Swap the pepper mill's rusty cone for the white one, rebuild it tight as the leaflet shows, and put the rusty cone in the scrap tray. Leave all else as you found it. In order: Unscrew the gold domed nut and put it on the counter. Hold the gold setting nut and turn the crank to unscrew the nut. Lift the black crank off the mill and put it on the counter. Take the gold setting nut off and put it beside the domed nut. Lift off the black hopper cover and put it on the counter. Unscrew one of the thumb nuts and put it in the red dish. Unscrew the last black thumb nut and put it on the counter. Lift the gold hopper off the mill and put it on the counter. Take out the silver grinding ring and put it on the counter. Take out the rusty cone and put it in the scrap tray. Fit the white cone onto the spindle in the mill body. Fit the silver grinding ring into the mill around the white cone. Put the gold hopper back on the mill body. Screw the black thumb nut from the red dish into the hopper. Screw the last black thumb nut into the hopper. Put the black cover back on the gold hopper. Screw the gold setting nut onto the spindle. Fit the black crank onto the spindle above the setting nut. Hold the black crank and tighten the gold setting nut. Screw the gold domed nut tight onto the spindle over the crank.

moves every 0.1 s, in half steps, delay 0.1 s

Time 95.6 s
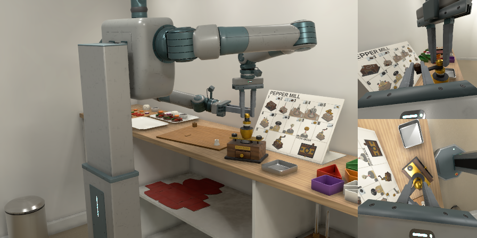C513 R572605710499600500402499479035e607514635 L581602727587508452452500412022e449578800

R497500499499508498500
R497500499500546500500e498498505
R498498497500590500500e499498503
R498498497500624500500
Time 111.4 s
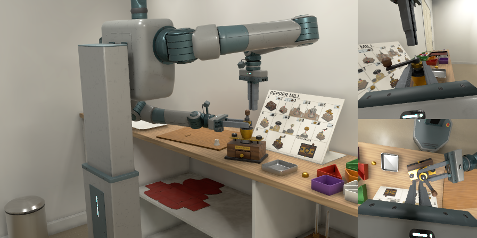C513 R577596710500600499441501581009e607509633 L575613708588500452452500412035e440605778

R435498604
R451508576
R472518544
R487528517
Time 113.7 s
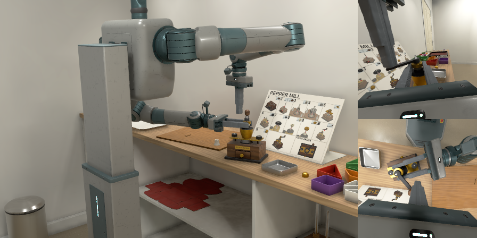C513 R566604728500600500441500581000e602516655 L575613708588500452452500412035e440605777

R530498504
R531498501
R531498501
R532498500
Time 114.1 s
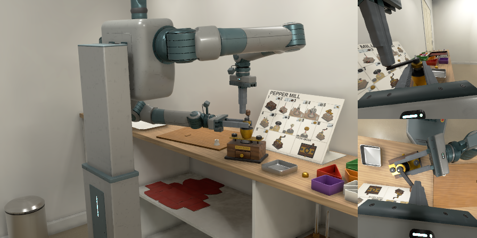C513 R570604729500600500441500581000e603516653 L575613708588500452452500412035e439605777

R534498499
R534498499
R536500498
R535500496e504496486
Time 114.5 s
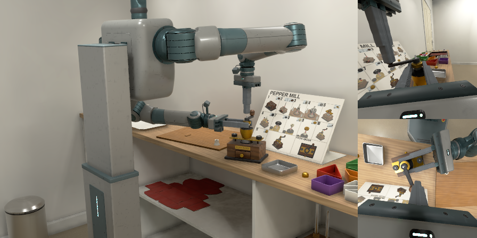C513 R575604728499600500441500581000e603516651 L575612708588500452452499412035e440605777

R536500495
R536498494
R535498492
R536498491
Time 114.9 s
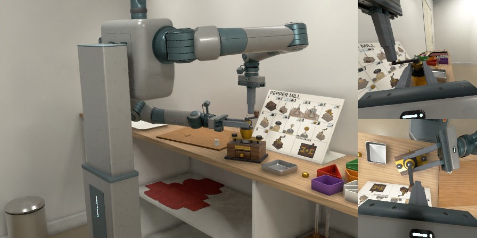C513 R580604726499600499441500581000e604516649 L575612708588500452452499412035e440605778

R531500482 L496498498
R530498472
R533496461
R534496451
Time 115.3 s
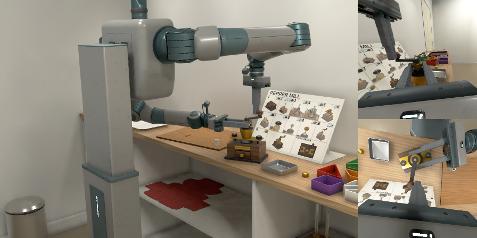C513 R585605725500600500441500581000e605516644 L575612708588500452452500412035e440605778

R530496444
R524496441
R517496437e509492442
R509496435
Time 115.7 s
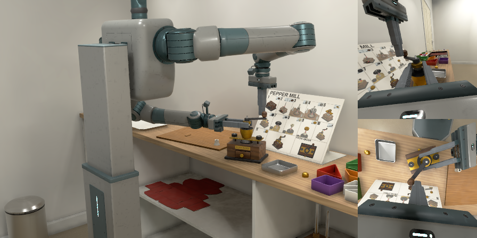C513 R590604718500600501441499581000e607516635 L575612708588500452452500412035e440605778

R504498434
R495500434
R484500435
R474498439
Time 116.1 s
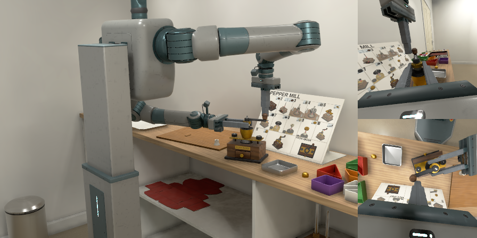C513 R592604708500600501441499581000e608514626 L575612708588500452452500412035e440605778

R468498440
R461498444
R455498449
R450498457
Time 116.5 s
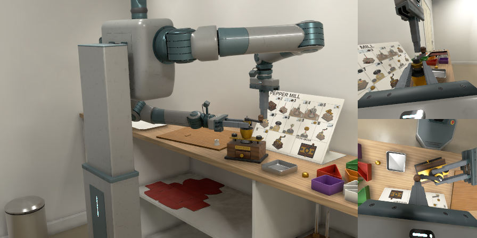C513 R587604697500600501441499581000e608515617 L575612708588500452452501412035e440605777

R444498465
R439498473e501496502
R440498479 Le501502497
R455498486
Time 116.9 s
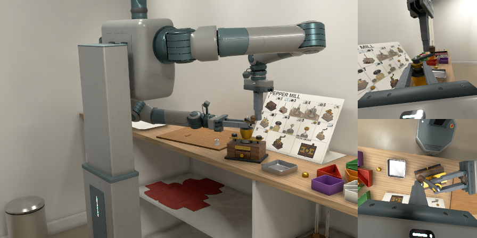C513 R580604691500600501441500581000e608515614 L575612708588500452452501412035e440605777

R473498492
hold
hold
hold
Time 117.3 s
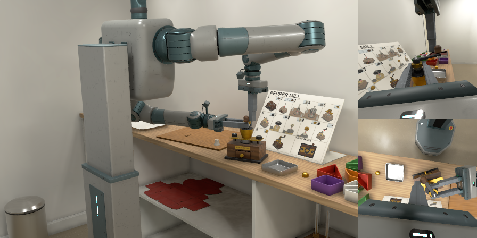C513 R574604690500600501441500581000e608514615 L575612708588500452452501412035e439605777

hold
hold
R496498500
hold
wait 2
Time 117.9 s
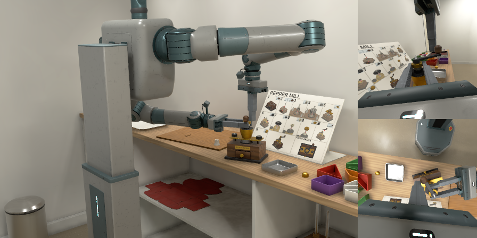C513 R574604690500600500441500581000e608514615 L575612708588500452452501412035e439605777

R470500501
R446500505
R423500514 L498498501
R417498524
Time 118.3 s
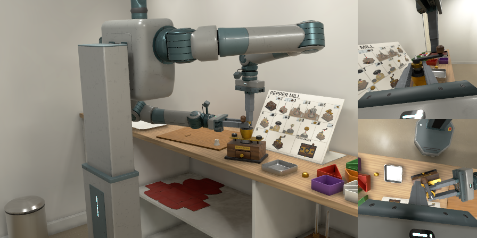C513 R570604690500600500441500581000e608515617 L575612708588500452452501412035e440605777

R420498538 L498498501
R426498551
R435498564
R446498572
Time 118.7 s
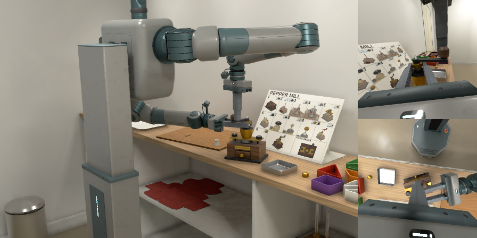C513 R558604696500600500441500581000e608516629 L575612708588500452452500412035e439605777

R462498579e481498596
R476498583 Le505498504
R491498586
R504498585
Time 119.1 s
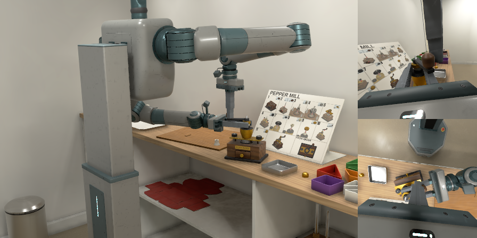C513 R553604707500600500441500581000e605516645 L575612708588500452452500412035e439605777

R521498582
R537500578
R550500568
R560498558
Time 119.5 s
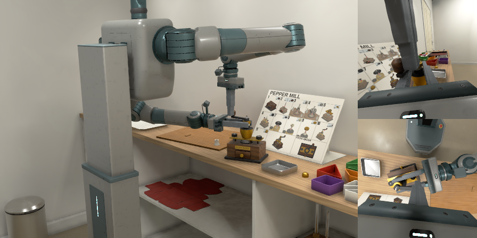C513 R556604722500600500441500581000e603516653 L575612708588500452452500412035e440605778

R570498546
R578496536
R584496522e506496485
R585496505
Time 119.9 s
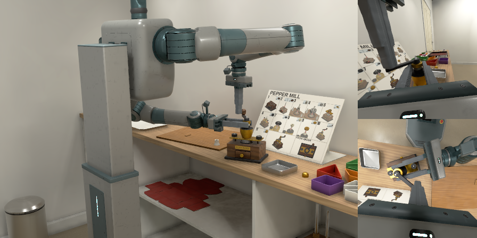C513 R565604729500600500441500581000e602517655 L575612708588500452452500412035e440605778

R585496488
R582498474 L497498499
R578498458
R571500446 L499498498
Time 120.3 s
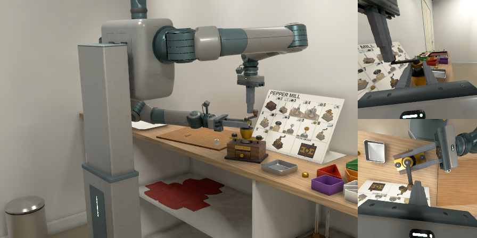C513 R580604728500600500441500581000e604516649 L575612708588500452452500412035e440605777

R560500436
R548500427
R534498421e512494424
R519498416
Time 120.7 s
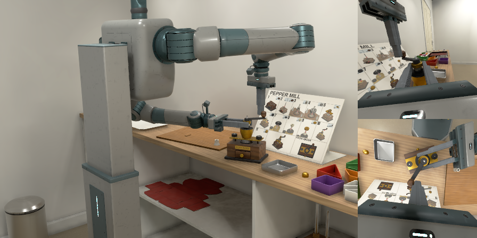C513 R590604718500600501441499581000e607517638 L575612708588500452452500412035e440604778

R505498415 L497496499
R490498414
R478498416
R465498418
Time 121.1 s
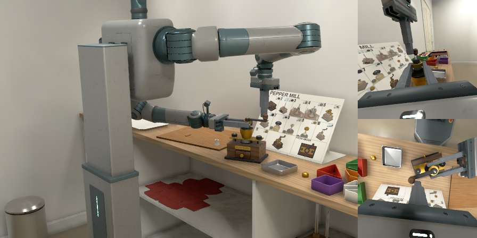C513 R590604705499600501441499581000e608516625 L576612707588500452452500412035e442603779

R451498426
R434498436e500496468
R426500450 Le500502496
R418500461
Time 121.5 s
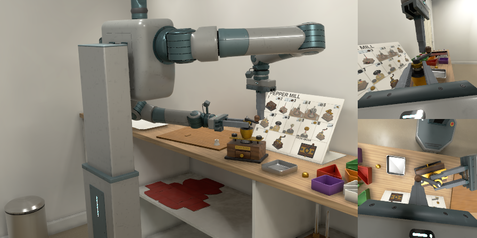C513 R583604694500600501441499581000e608516616 L575612708588500452452501412035e441604779

R415500475
R413498489
R413498505
R416496522498498501500
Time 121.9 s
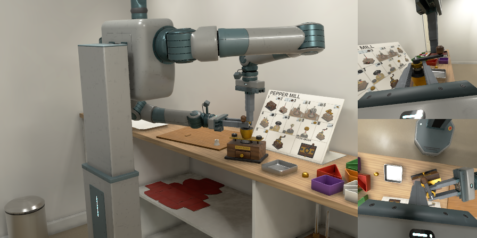C513 R572605690500600501441500581000e608516616 L575612708588500452452501412035e440604779

R419496539
R424496552
R434498562
R444498568e484500598
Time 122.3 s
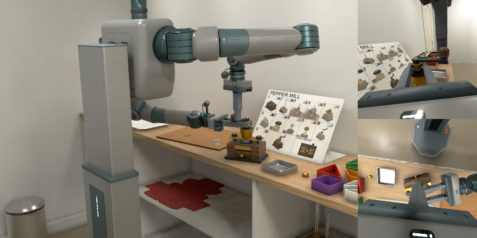C513 R559604695500600500441500581000e608517629 L575612708588500452452500412035e440604779

R460496575
R475494581 L500496500
R493494585
R507496586
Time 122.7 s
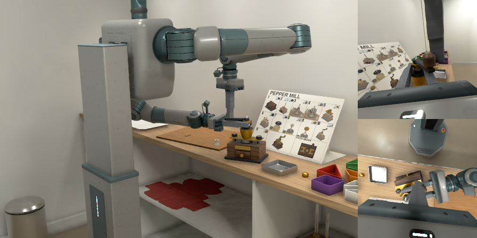C513 R552604708500600500441500581000e605517644 L575612708588500452452500412035e440604779

R524498583
R538498580
R548498569 L497496499
R560496561
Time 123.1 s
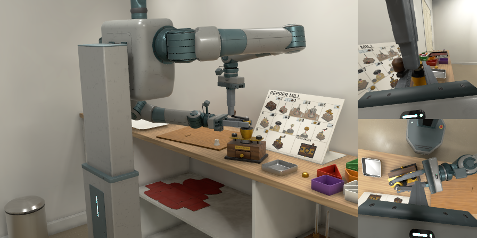C513 R556604721500600499441500581000e603517653 L575612708588500452452500412035e441603779

R568498547
R577498535
R583500520e506498483
R585500505
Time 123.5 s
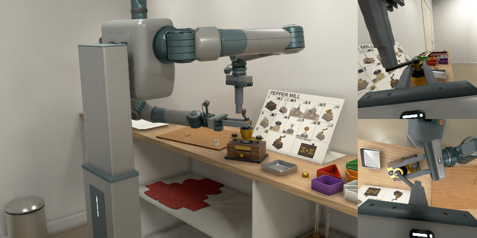C513 R567604729499600499441500581000e602518654 L575612708588500452452500412035e440603779

R585498491
R583498481 L499498498
R580500462
R572500448
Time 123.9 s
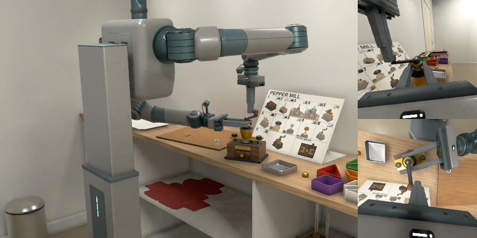C513 R580604728499600500441500580000e604518649 L575612708588500452452500412035e441603779

R560500436
R549500429e514496428
R534500421
R522500416
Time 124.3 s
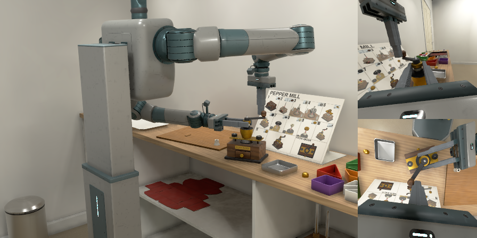C513 R589604719500600500441500581000e607518638 L575612708588500452452500412035e441603779

R505498412 L497496499
R491498411
R472498415
R459498420
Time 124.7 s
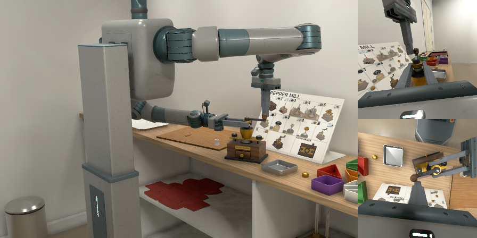C513 R591604704500600501441499581000e608517625 L575612708588500452452500412035e441603780

R444498430e500496452
R434498441
R425498453
R422496464
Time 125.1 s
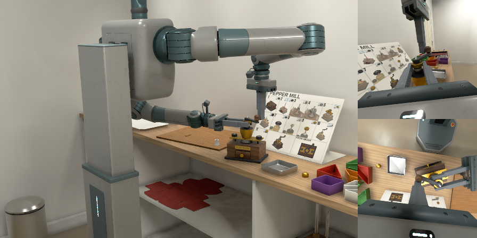C513 R583604694500600501441500581000e608517616 L575612708588500452452500412035e441603780

R439496477
hold
hold
hold
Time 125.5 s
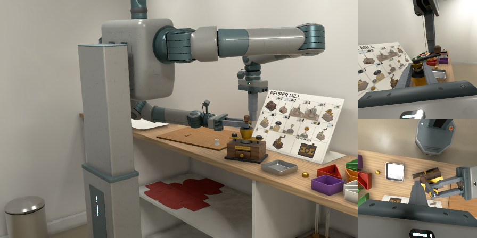C513 R575604690500600500441500581000e608517615 L575612708588500452452501412035e441603780

hold
hold
R470498501
R445498504
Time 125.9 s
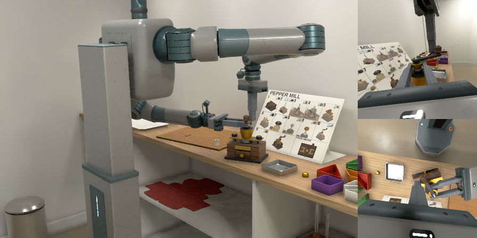C513 R574604690500600500441500581000e608517615 L575612708588500452452500412035e441603780

R424498511
R418500521
R421500535
R428500548e492502592
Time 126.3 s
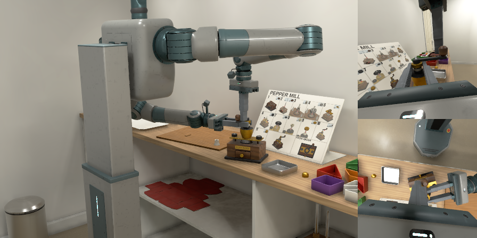C513 R565604692500600500441500581000e608518621 L575612708588500452452500412035e441603780

R438498561
R447498569
R458498576
R470500581
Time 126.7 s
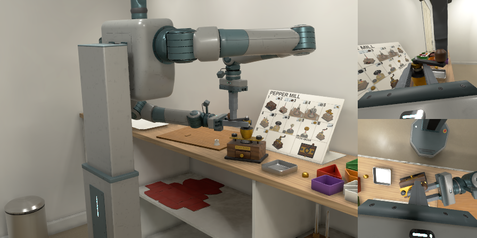C513 R554604702500600500441500581000e607518636 L575612708588500452452500412035e441603780

R487500583
R499500583
R514498582
R530496577
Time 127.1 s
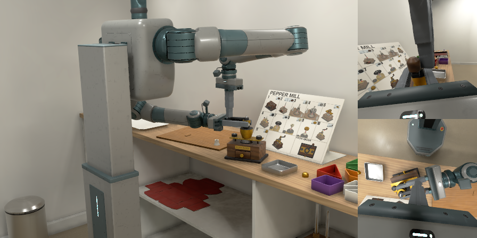C513 R553604715500600499441500581000e604519649 L575611708588500452452500412035e441603780

R546496568
R557498560 L501496497
R567498549
R575496540e501496497
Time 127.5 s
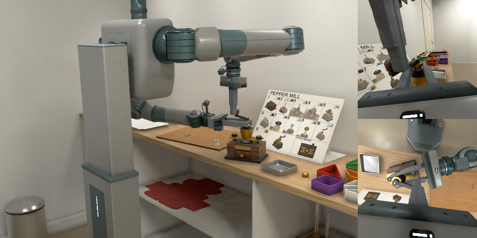C513 R558604725500600499441500581000e602519654 L575611708588500452452500412035e441602780

R581496525e505494488
R585494512
R586494497
R586496481
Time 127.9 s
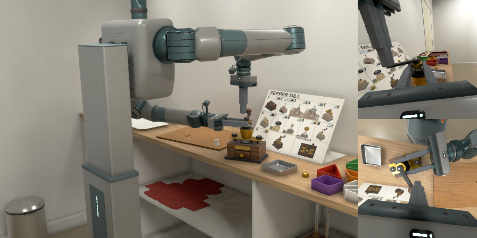C513 R571604730499600500441500581000e603519653 L575611708588500452452500412035e441602780

R582496465
R574498451
R563498441
R550498435
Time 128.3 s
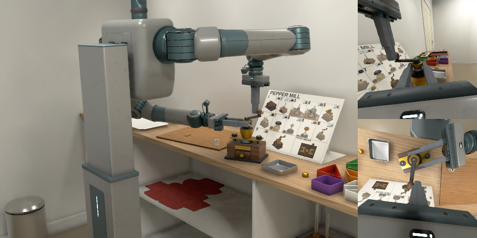C513 R585604725499600500441500581000e605519645 L575611708588500452452500412035e442602781

R537500426e514494428
R526500421
R512500415
R500498415 L497494499
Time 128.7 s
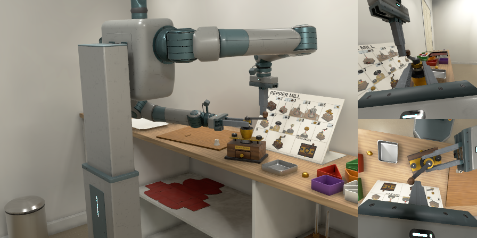C513 R591604715500600500441500580000e607518633 L575611708588500452452500412035e442602781

R485498417
R469500421
R453500425 L497496499
R443500431
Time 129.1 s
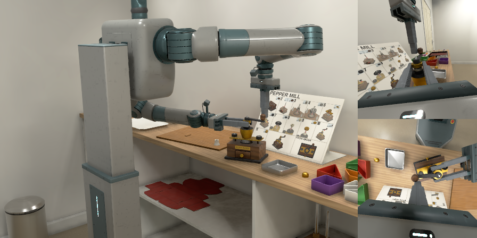C513 R589604700500600501441500581000e608518621 L575611708588500452452500412035e442602781

R433498442e498498469
R425498453
R421496469
R414498482
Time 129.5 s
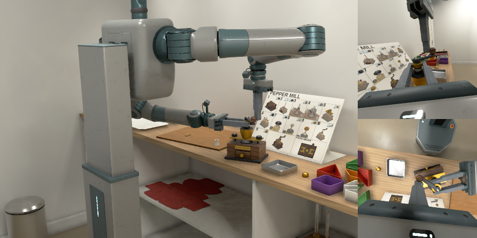C513 R580604692500600501441500581000e608518614 L575611708588500452452501412035e441602781

R411498497 L497494499
R413498508
R417498524
R424498536
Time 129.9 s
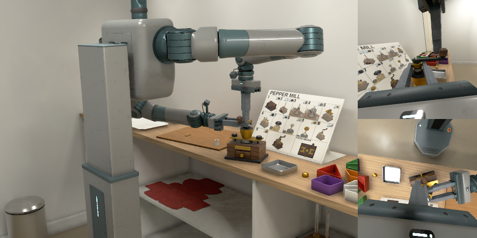C513 R567604691500600500441500581000e608519619 L575611708588500452452500412035e442602781

R430496551
R438494561
R449496568e485498596
R462498575
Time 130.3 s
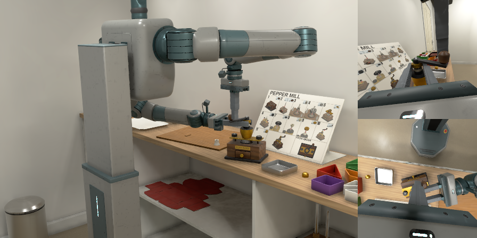C513 R556604699500600500441500581000e607520633 L575611708588500452452500412035e442601781

R476498580
R492498583
R505498582
R519498579
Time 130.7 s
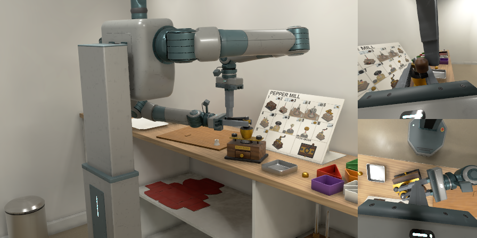C513 R552604712500600499441500581000e605519646 L575611708588500452452500412035e442602781

R533496575
R547494570
R563498570
R578502569
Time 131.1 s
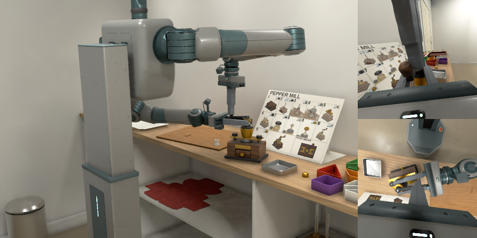C513 R555603720498600497440501580000e603519653 L576611710587500450450499413035e439605777

R598506559
R617504556 L483502466
R594504520e509498472
R591500494
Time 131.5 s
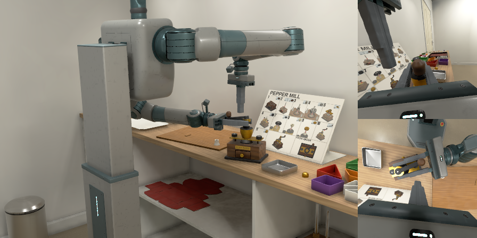C513 R569603729498600498440501580000e602520654 L575611708588499453453500412035e441602780

R579496474
R572494464 L497494495
R549496470
R529498482
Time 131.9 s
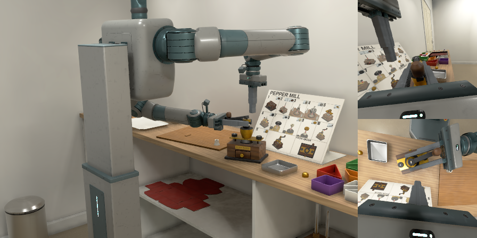C513 R581603727499600500441500580000e605519647 L575611708588500452452501412035e442601782

hold
hold
hold
hold
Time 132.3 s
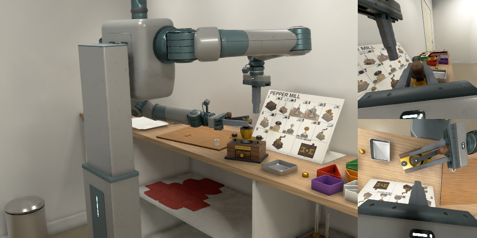C513 R585603724500600500441500581000e606519644 L575611708588500452452500412035e443600782

hold
R499498498
R499498498 L500498496
hold
R498498497
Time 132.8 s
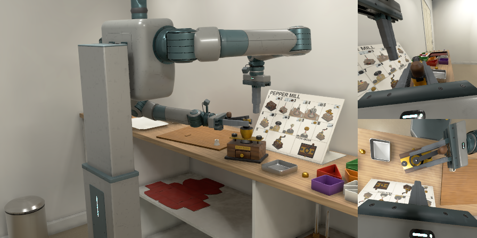C513 R585603724500600500441500581000e606519644 L575611708588500452452500412035e443600782

L498496497
hold
R499498498
hold
